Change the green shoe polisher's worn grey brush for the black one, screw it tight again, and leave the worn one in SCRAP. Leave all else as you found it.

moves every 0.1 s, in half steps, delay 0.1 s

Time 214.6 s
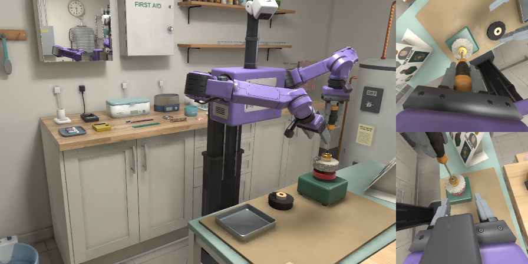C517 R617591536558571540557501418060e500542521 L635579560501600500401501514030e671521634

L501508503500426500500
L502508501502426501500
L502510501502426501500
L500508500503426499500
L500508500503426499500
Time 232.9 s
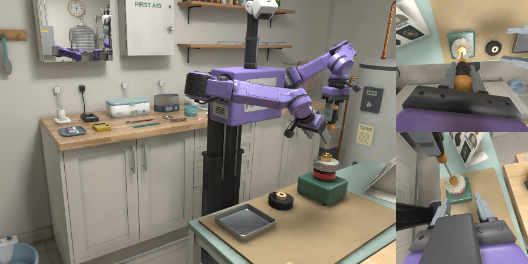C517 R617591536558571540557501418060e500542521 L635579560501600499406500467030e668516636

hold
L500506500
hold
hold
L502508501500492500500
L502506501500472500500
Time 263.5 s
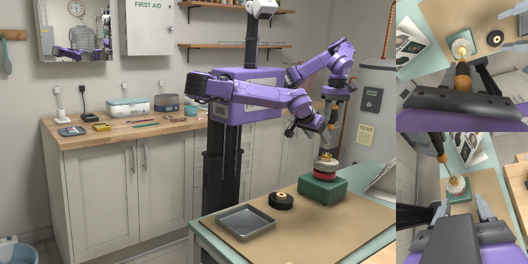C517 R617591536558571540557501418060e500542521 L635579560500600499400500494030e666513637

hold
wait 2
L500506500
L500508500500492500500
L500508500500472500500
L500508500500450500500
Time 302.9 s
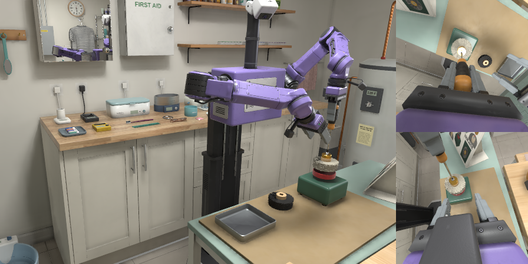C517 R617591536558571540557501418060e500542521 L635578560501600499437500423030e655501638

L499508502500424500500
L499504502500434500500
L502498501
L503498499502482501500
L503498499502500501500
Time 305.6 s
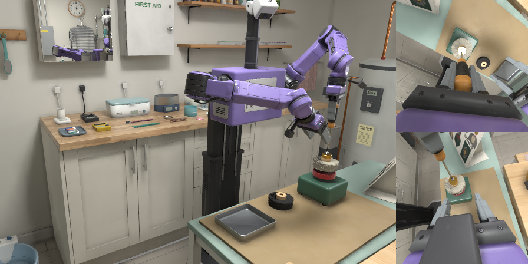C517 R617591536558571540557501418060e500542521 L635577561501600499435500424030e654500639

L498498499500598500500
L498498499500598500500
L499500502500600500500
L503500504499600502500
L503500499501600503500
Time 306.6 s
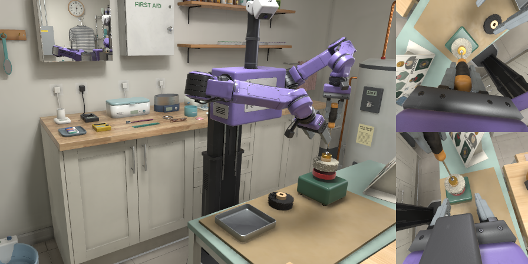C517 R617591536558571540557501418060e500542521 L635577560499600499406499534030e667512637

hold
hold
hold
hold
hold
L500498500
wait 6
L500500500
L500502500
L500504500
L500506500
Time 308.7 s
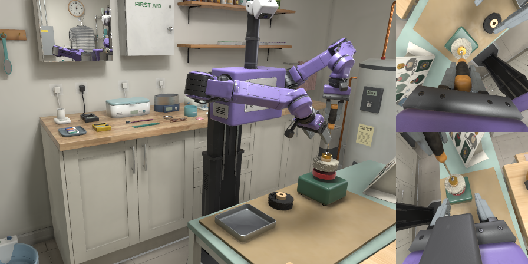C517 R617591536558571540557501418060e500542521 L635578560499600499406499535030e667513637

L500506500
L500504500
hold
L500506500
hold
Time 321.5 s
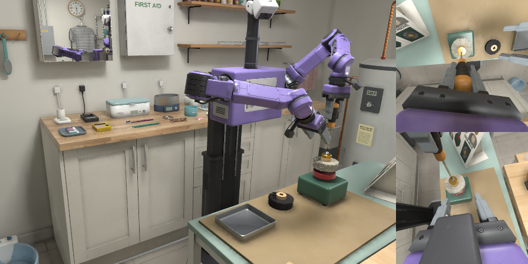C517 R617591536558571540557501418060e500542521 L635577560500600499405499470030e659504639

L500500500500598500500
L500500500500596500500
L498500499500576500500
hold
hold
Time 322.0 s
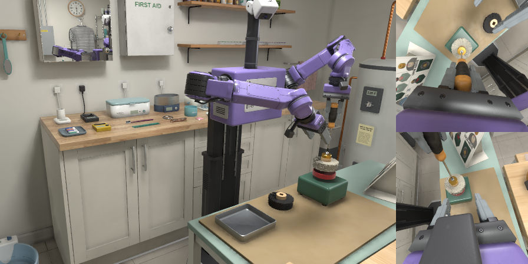C517 R617591536558571540557501418060e500542521 L635577560499600499406500535030e665511637

L499500502
hold
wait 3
L500500500
L500502500
L500504500
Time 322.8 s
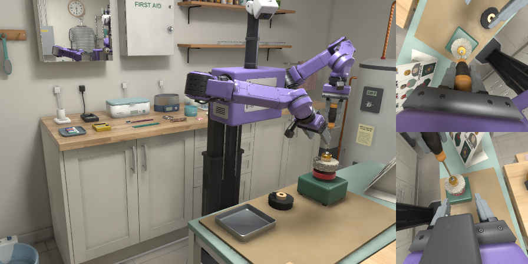C517 R617591536558571540557501418060e500542521 L635577560499600500412499548030e666512637

L500506500
L500506500
L499506502
L499506502
L499506502
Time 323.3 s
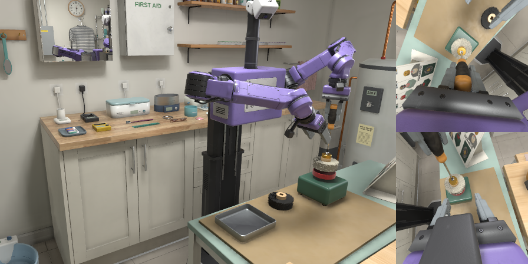C517 R617591536558571540557501418060e500542521 L635578560499600499412500548030e666512637

hold
hold
hold
hold
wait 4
L501508498502482501500
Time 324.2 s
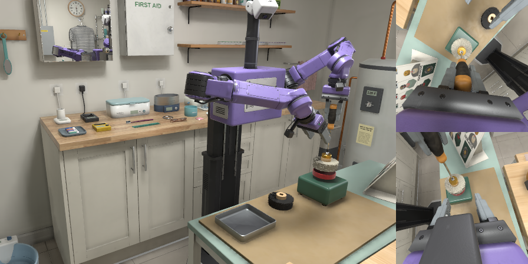C517 R617591536558571540557501418060e500542521 L635578560499600499412500548030e666512637

L501508498502460501500
L501508498502440501500
L500508500500430500500
L502508501500426500500
L502508501500426500500
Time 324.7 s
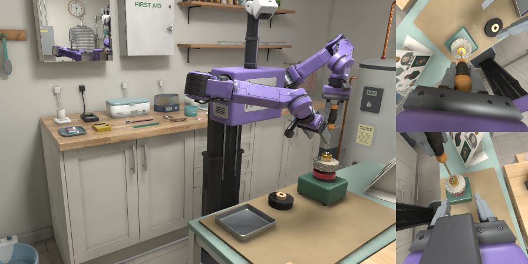C517 R617591536558571540557501418060e500542521 L635578560499600499402500519030e664509637

L502508501500424500500
L503508499502424501500
L503508499502424501500
L503508499502424501500
L501508503500424500500
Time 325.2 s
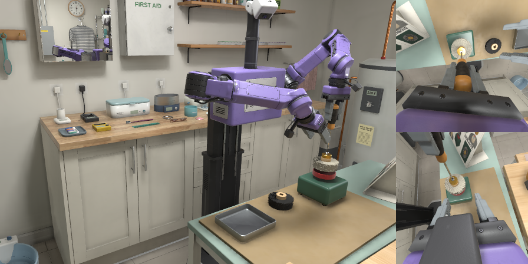C517 R617591536558571540557501418060e500542521 L635578560500600499405499469030e659504638

L501508503500424500500
L499508502500424500500
L501508498502424501500
L501508498502424501500
L501508498502426501500
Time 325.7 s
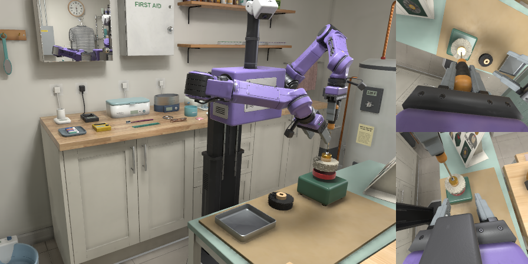C517 R617591536558571540557501418060e500542521 L635578560500600498433499426030e652498639

L499502502500446500500
L500498500500472500500
L500496500500494500500
L501496498502504501500
L500496500500506500500
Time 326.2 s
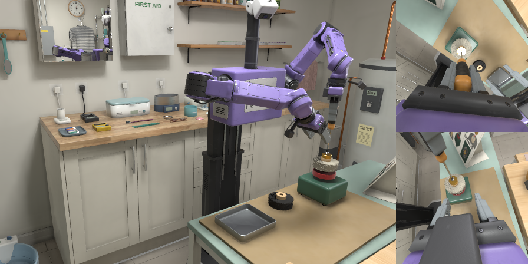C517 R617591536558571540557501418060e500542521 L635578560501600499454499411030e647495639

L499494502
L499494502
L499492502
hold
hold
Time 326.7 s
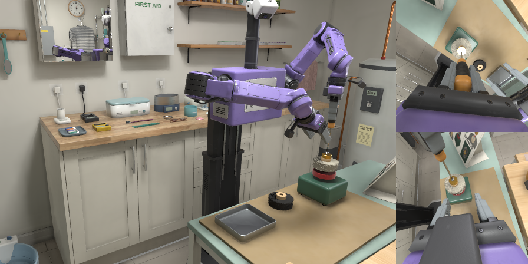C517 R617591536558571540557501418060e500542521 L635577560501600499452499412030e647495639

hold
L500496500
L500490500
L500484500
L500478500
L500474500
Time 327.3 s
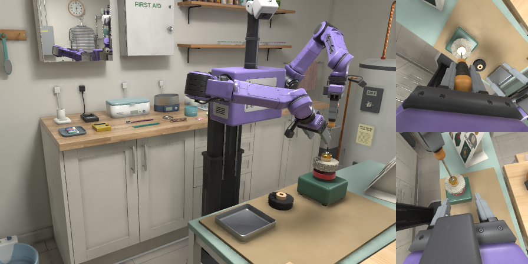C517 R617591536558571540557501418060e500542521 L635576560501600499452499412030e647495640

L500472500
L500476500
L500482500
L500488500
hold
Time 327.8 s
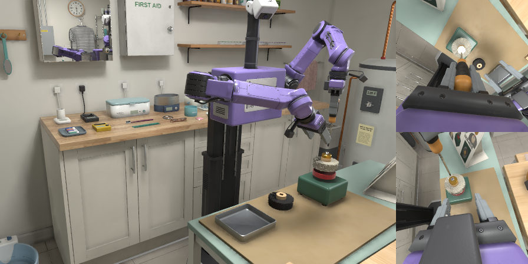C517 R617591536558571540557501418060e500542521 L635571560501600499452499412030e646494641

hold
hold
hold
R503500504498500504500 L504500504
R505502507496500507500 L510500512
R509504513492500512500 L517500520
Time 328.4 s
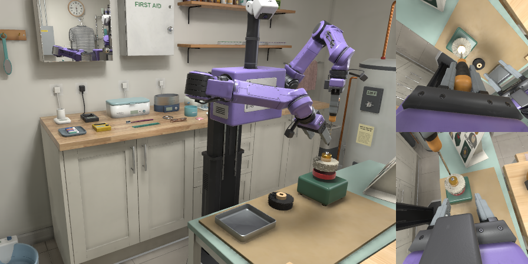C517 R617591536557571540557501418060e501542521 L635570560501600499452499412030e646494641

R513506518490500515500 L528500525502498501500
R516508522486500520500 L537500534502496501500
R519510525484500523500 L544502542
R520510526482500527500 L548502547500496500500
R522508527481500529500 L553502547502496501500
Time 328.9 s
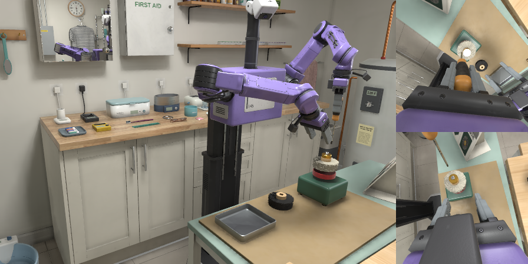C517 R620593540548581534557501418060e508536522 L641571566500600499453500412030e649494646

R522508527481500529500 L552502544503496499500
R522508527479500528500 L550504543503496499500
R520508526479500528500 L546508546501496498500
R520508528479500528500 L547512548500496500500
R520508528481500529500e580466533 L545518549
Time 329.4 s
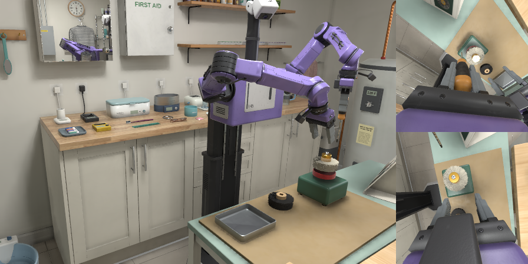C517 R624594544533591524557501418060e522526526 L650571574501600500456500410030e654495655

R520510528481500529500 L543524548
R522508527481500529500 L540532545
R521508529481498529500 L539538542
R521512529481498529500 L537542539
R520516530480500526500 L534542539
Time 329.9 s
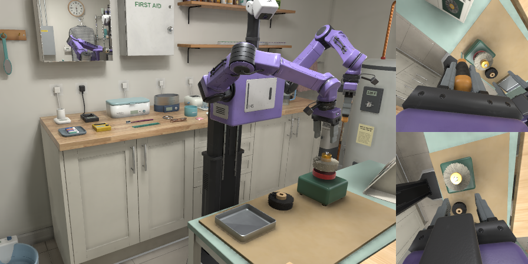C517 R628596550514598511557501418060e538519533 L659576584500600500457500410030e659498664

R524524532484500523500 L534540539
R527534531487500516500 L534540539
R528540530493500510500 L533536537
R525542526 L531530531
R521536522e533522510 L524522523
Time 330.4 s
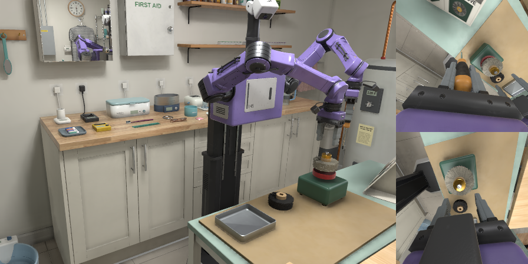C517 R633601556500600501557501418060e553519542 L666585591500600500457500410030e663502670

R516530517 L518518518
R510520512 L510510512
L505506507
hold
hold
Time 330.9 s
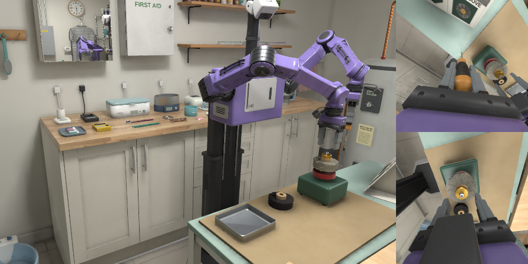C517 R636607559499600501557501418060e558522544 L669588595500600500457500410030e665504673

hold
R498504499
R498506499500500500497
R498512499
R500518500
R499524502
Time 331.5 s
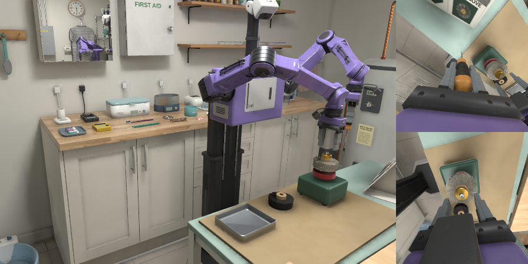C517 R636608559499600501557501418057e558522544 L669588595500600500457500410030e665504673

R499530502500500500496
R499532502
R499532502
R500530500
R500526500500500500497
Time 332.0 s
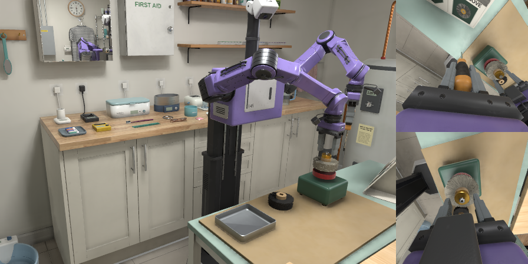C517 R636614559499600501557501418053e559524544 L670588595500600500457500410030e665504673

R500520500
R500516500
hold
hold
hold
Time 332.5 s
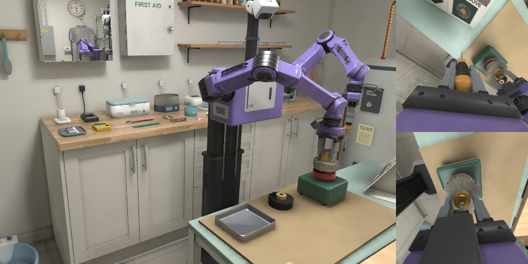C517 R636618559499600501557501418050e561526544 L670588595500600500457500410030e665504673

hold
R497500501500500500460
R497500501500500500460
R498500499500500500463
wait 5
R500496500
R500492500
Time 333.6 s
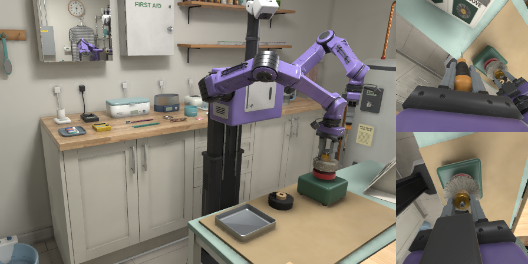C517 R636618559499600501557501418038e560526544 L670588595500600500457500410030e665504673

R500486500
R502484501
R500484500
R500482500e495498497
R500482500
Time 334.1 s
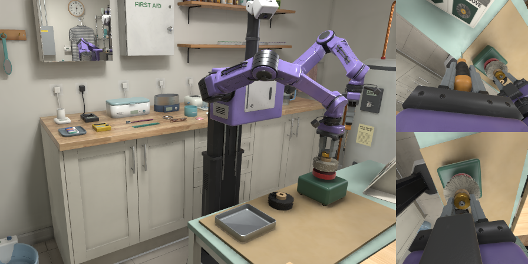C517 R636616559499600501557501418038e560525544 L670588595500600500457500410030e665504673

R500484500
R500484500
R500484500
R500484500
R500482500
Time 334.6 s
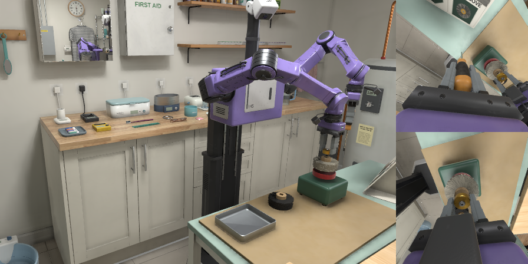C517 R636613559499600501557501418038e559525544 L670588595500600500457500410030e665504673

R500482500
R499482502
R499484502
R499484502
R500486500
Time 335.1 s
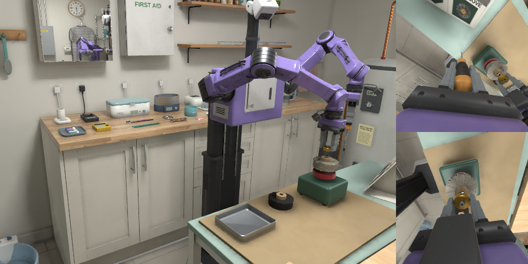C517 R636610559499600501557501418038e558523544 L670588595500600500457500410030e665504673

hold
hold
hold
hold
R494500490
R488502478
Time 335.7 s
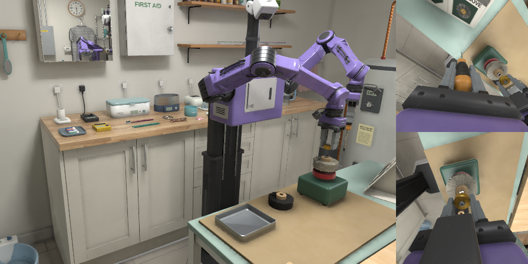C517 R636608559499600501557501418038e558522544 L670588595500600500457500410030e665504673

R481504461
R476506445
R469510428e466510465
R464512415e460514460
R460512406e455516460
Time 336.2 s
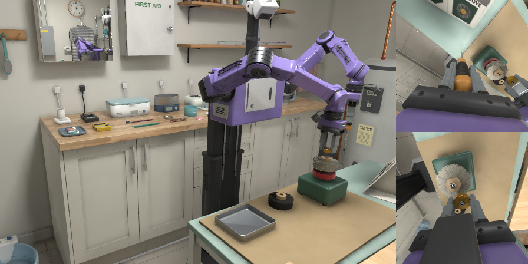C517 R632609550499600501557501418038e554523541 L670588595500600500457500410030e665504673

R457514402e454516461
R455516403e454518463
R456518406e456518467
R459526412e463522470
R465536422e472528475
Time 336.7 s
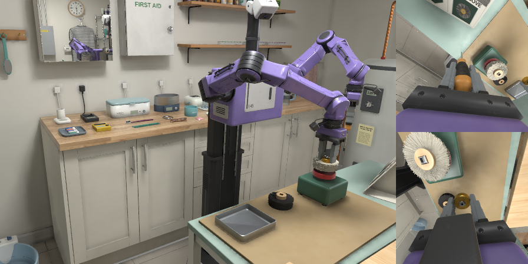C517 R624613531499600501557501418038e545526533 L669588595500600500457500410030e665504673

R474550436e484534478
R480564450e494540481
R488580467e505546485
R494588477e513550488
R498598486498500499500e520556492
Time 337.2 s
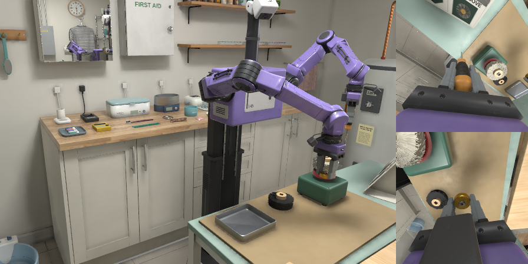C517 R620622520499600501557502418038e542533528 L669588595500600500457500410030e665504673

R501602489e522558496
R502606492e523562498
R501604494e522562500
R501598494e523562503
R500586496e519558503
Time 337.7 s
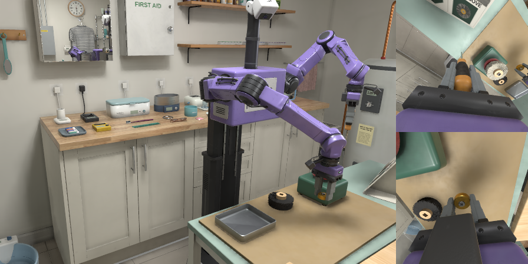C517 R620645518498600501557502418038e547545527 L670588595500600500457500410030e665504673

R499568497
R498550499
R500530500
hold
R500504500
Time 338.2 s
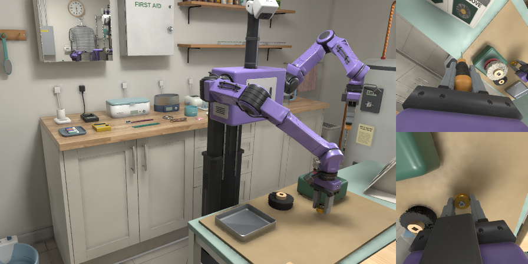C517 R620656517499600500557501418038e550554528 L669588595500600500457500410030e665504673

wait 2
R499500502
R499502502
R500504500
R500504500
R500504500
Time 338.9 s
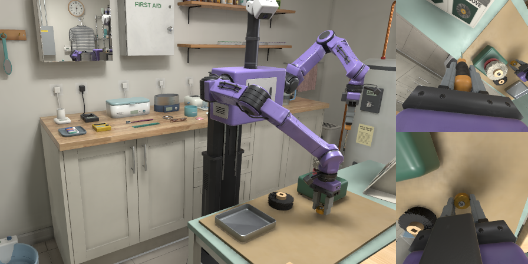C517 R620657517499600500557501418038e550554528 L669588595500600500457500410030e665504673

R500504500
R498506499
R498506499
R498506499
R499506502
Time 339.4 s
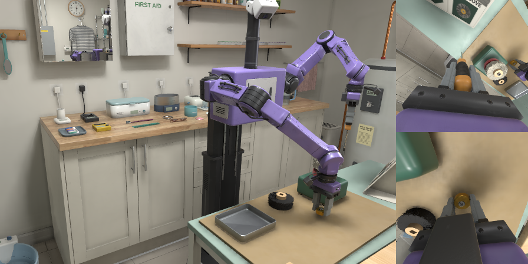C517 R620658517499600500557501418038e550555528 L669588595500600500457500410030e665504673

R500506500
R500506500
hold
R500504500
R500506500
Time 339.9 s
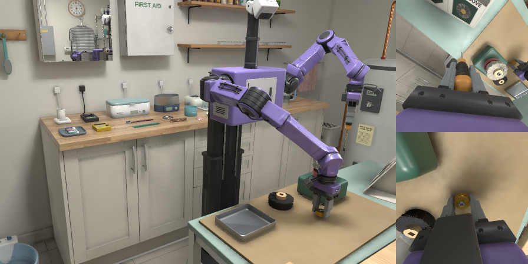C517 R620660517499600500557501418038e551556529 L670588595500600500457500410030e665504673

R500506500
R498506499
R498506499
hold
R500506500
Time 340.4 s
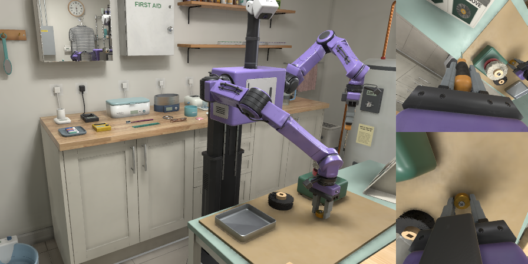C517 R619661517499600500557501418038e551557529 L670588595500600500457500410030e665504673

hold
R500506500
R500504500
R500506500
R499506502
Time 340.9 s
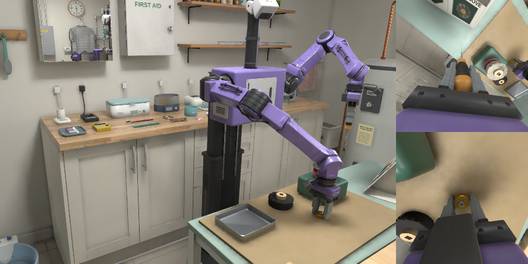C517 R620662517499600500557501418038e551558529 L670588595500600500457500410030e665504673

R499506502
R499506502
R500498500
hold
hold
hold
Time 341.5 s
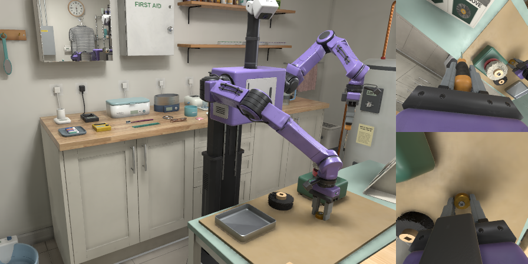C517 R620663517499600500557501418038e551558529 L670588595500600500457500410030e665504673

hold
hold
R499500502500500500518
hold
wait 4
R502488501
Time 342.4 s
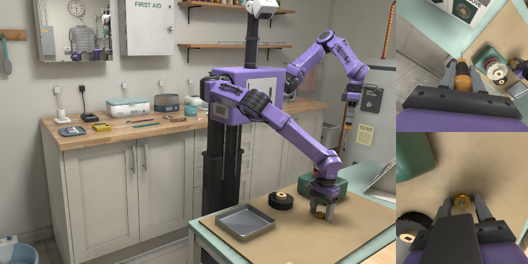C517 R619663517499600500557501418056e551558529 L669588595500600500457500410030e665504673

R501472503
R501452503
R500436504
R502416505
R502402505e479438494
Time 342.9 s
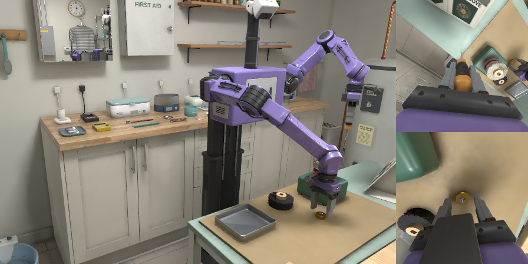C517 R620657517499600500557501418056e550554528 L670588595500600500457500410030e665504673

R502392505e475432496
R498388504e472434497
R496386504e470432501
R495382506e470434503
R496382507e472436506
